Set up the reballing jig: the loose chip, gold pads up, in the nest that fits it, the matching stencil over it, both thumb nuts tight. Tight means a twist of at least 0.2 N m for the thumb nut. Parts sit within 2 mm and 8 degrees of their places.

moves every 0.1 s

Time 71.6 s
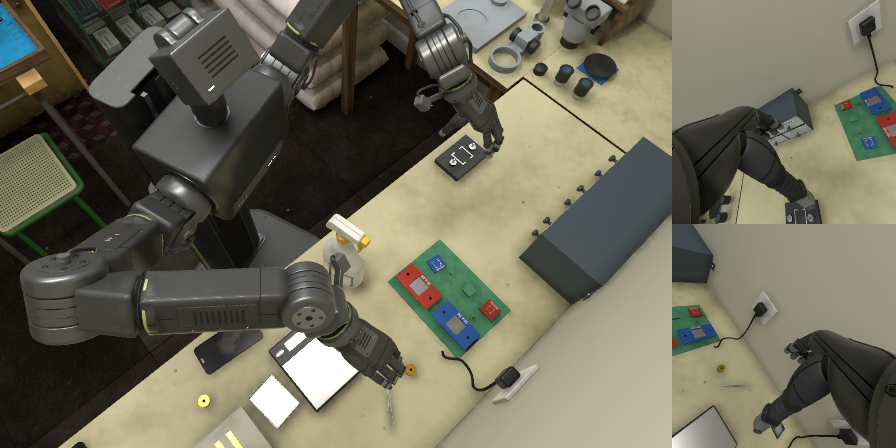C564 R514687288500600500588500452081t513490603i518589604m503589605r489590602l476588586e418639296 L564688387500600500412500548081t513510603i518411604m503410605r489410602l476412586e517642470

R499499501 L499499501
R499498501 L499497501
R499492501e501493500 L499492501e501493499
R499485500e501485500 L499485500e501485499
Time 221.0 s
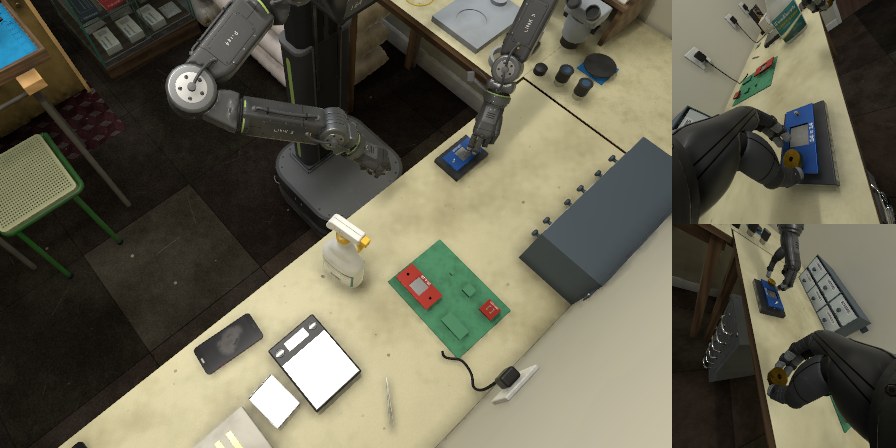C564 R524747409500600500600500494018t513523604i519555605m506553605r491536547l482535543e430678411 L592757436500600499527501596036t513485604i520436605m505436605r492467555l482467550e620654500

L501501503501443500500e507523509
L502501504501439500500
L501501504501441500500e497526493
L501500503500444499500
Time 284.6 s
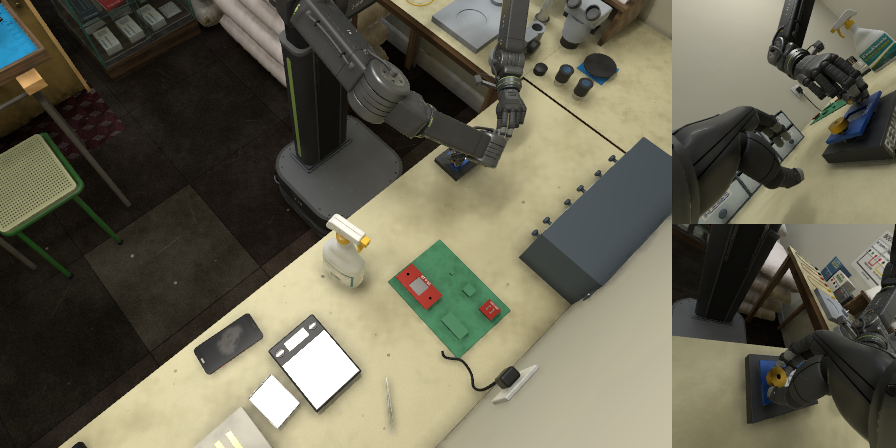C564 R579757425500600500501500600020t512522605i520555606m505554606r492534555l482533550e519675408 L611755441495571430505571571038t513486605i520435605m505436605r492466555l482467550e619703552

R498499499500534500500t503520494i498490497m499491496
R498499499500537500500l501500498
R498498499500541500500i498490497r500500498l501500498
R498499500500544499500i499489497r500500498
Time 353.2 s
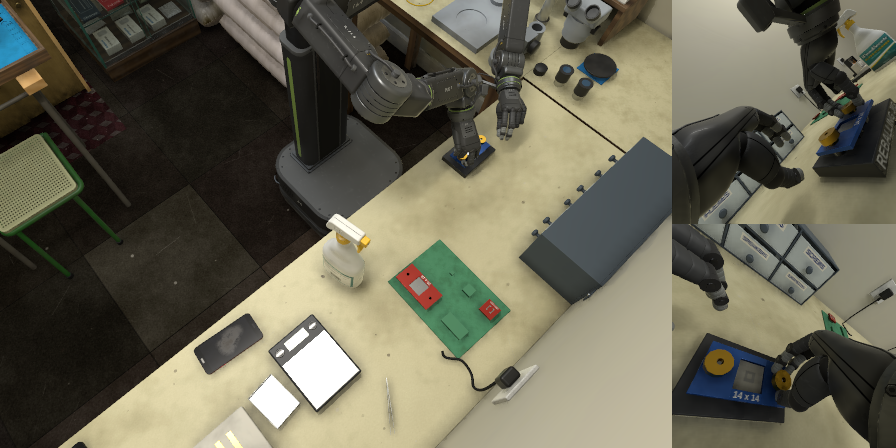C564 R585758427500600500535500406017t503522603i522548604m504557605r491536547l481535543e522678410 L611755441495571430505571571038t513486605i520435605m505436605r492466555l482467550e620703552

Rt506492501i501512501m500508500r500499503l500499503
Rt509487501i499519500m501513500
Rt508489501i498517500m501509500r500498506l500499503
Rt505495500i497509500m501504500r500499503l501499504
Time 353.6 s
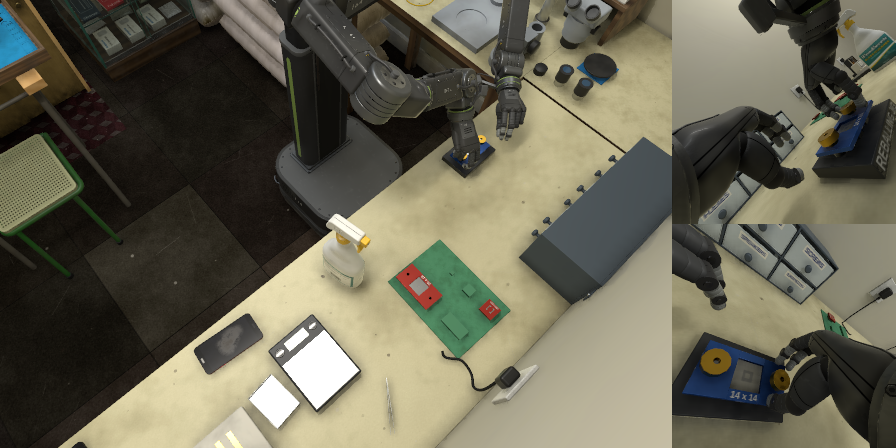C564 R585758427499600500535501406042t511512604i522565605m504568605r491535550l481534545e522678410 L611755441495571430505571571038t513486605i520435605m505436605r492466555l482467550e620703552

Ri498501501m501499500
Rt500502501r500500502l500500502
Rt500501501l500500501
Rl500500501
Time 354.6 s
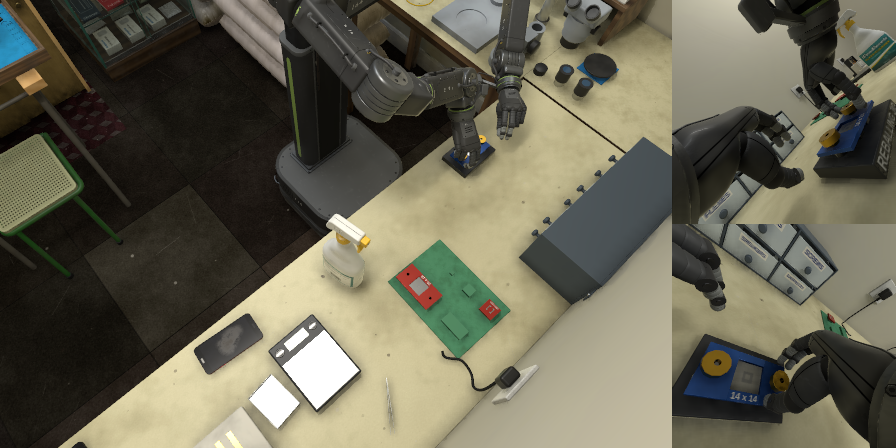C564 R585758427500600500535500406042t512512605i520567606m505567605r491534555l482534549e523677410 L611755441495571430505571571038t513486605i520435605m505436605r492466555l482467550e620702552

R499487501 L500489505
R499489501 L499492504502499500500
hold
L498498500
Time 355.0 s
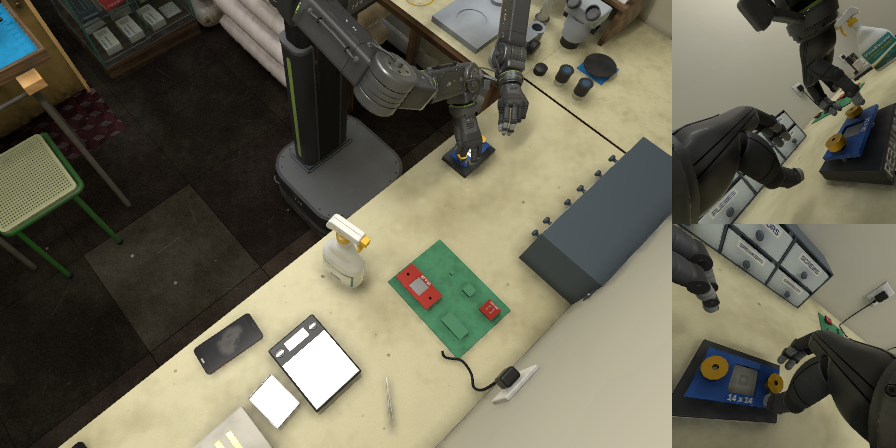C564 R585754427500600500535500406042t512512605i520567606m505567605r491534555l482534549e523673410 L612752443496573431504569573038t513486605i520435605m505436605r492466555l482467550e620701555

hold
hold
R498494500t500497500i500503500m500502500e503491501 L500494502501499499500t500502500i500497500m500497500
R498488500t500492500i500508500m500508500 L500489505502499499500t500508500i500492500m500491500e501496507
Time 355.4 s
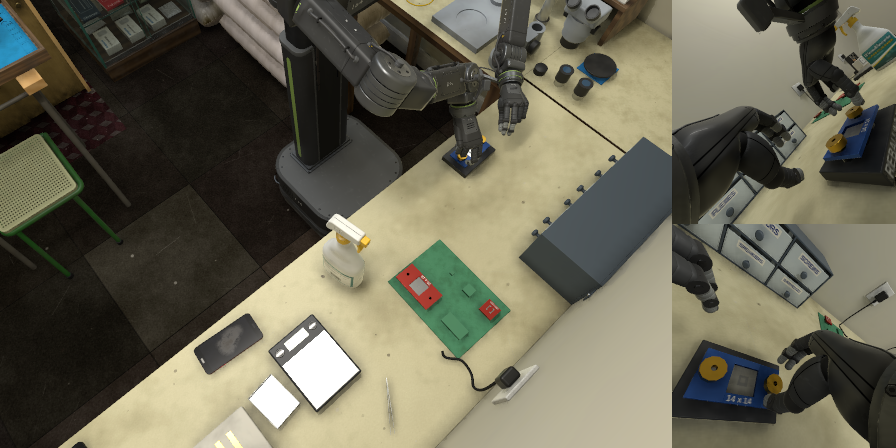C564 R585754427499600500535501406043t512511605i520567606m505567605r491534555l482534549e523672410 L612752443496573432504568573039t513486605i520435605m505435605r492466555l482467550e620701555

R496483500500496500500t500487500i500514500m500513500e502476499 L501485507503498500500t500514500i500487500m500486500
R494482500500491500500t500483499i500517499m500517500 L501483509504497500500t500517500i500483500m500483500
R491482499500488500500t500484498i500514499m500516500 L500483511505497500500t500518498i500483499m500482499
R488482497500487500500i500509498 L498483513506497500500m500488500
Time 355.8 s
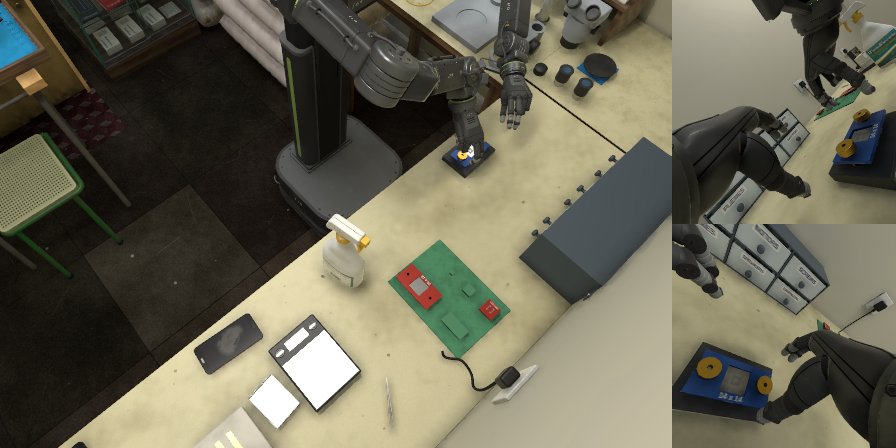C564 R584748427500600500542500409078t512494604i520585605m505585606r491534555l482534549e522664409 L613747446499576435501565576074t513504605i520416605m505417606r492466555l482467550e619699560

R484481494500486500500i500504499 L498482514507496500500i500494499
R481481492500486500500e476479486 L499482515508496500500m500498500
R477483491500486500500 L500483517508496500500t500501500
R475484491500486500500e467485483 L499483518508496500500
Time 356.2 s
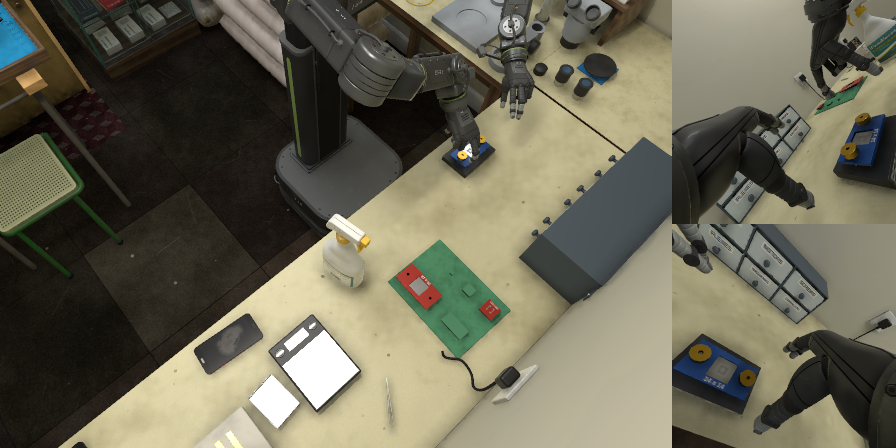C564 R579742425500600500555500417081t512489603i520589604m505590606r491534555l482534549e514657404 L613741450501581441498559581081t513510603i520410604m505411605r492466555l482467550e624687562

R473485491500487500500 L499484519507496500500
R472485490500488500500 L498485520507496501500
R471487491500489500500 L499487520506497501500
R473488493500490500500 L501487518505497500500
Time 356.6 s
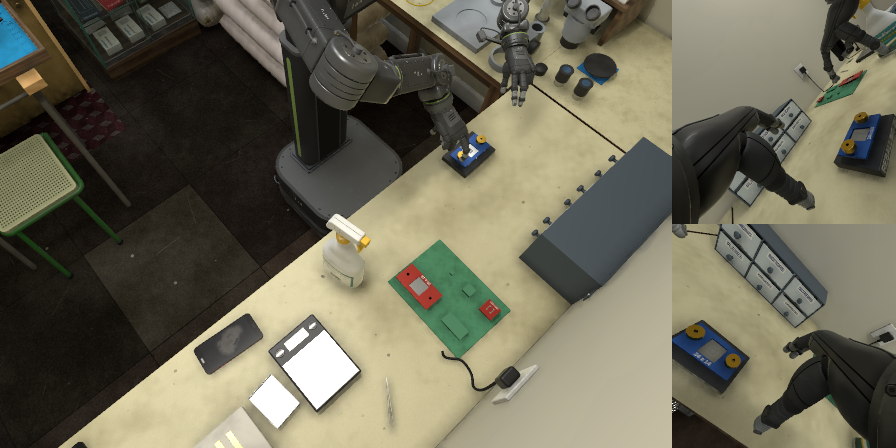C564 R569737421500600499569500428081t512489603i520589604m505590606r491534555l482534549e502653398 L613736458504586449493551586081t513511603i520410604m505410605r492466555l482467550e625678566

R476491493501491501500e465496491 L501488517505498500500
R480493493501493501500e467503492 L500490515504498500500
R486496494500495500500 L499494510
R493497497500498500500
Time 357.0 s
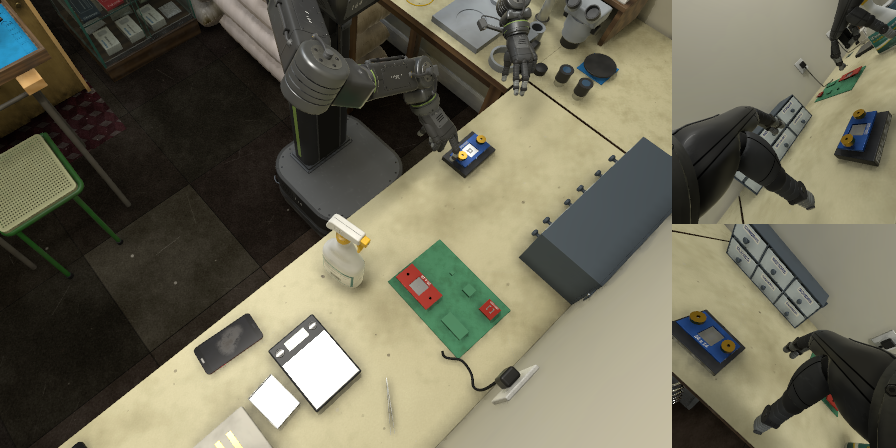C564 R562734419500600500576500434081t512489603i520589604m505590606r491534555l482534549e490652395 L613732464505588453491547588081t513511603i520410604m505410605r492466555l482467550e625674571

hold
hold
R499500501
hold
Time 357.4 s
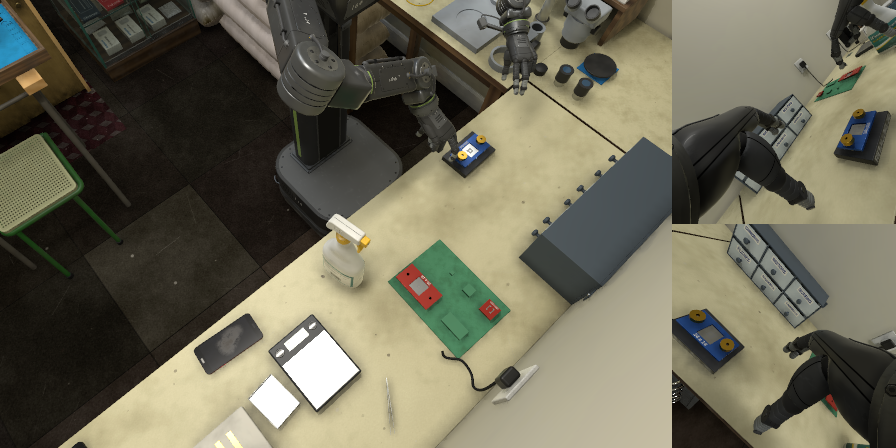C564 R562734418499600500576501435081t512489603i520589604m505590606r491534555l482534549e489652395 L613732464505588453491547588081t513511603i520410604m505410605r492466555l482467550e625673571

hold
hold
hold
hold
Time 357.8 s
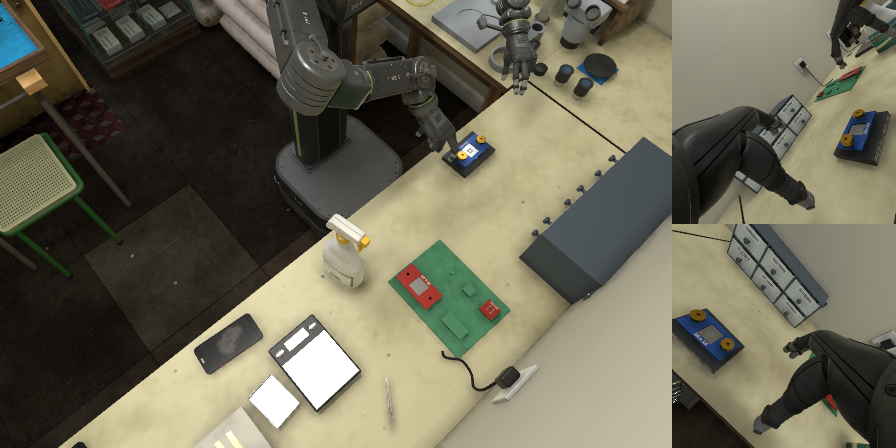C564 R561734418499600500576500435081t512489603i520589604m505590606r491534555l482534549e489653395 L613732464505588453491547588081t513511603i520410604m505410605r492466555l482467550e625673571

hold
hold
hold
hold
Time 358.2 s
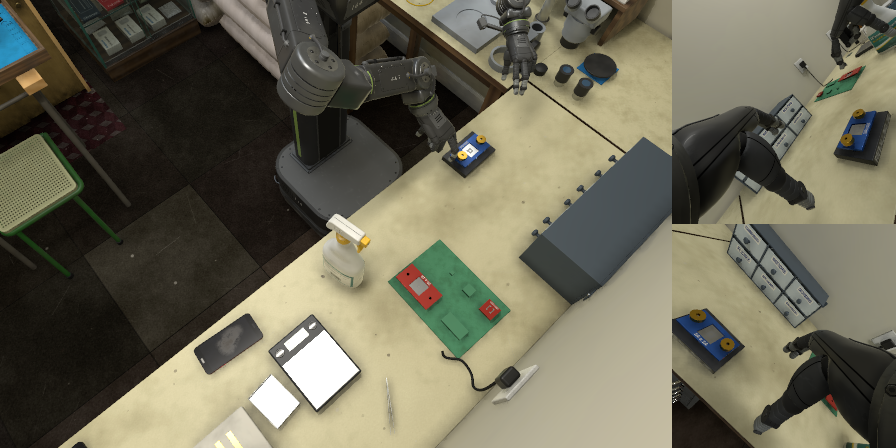C564 R561734418499600500576501435081t512489603i520589604m505590606r491534555l482534549e489653395 L613732464505588453491547588081t513511603i520410604m505410605r492466555l482467550e625673571

hold
hold
hold
hold
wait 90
done
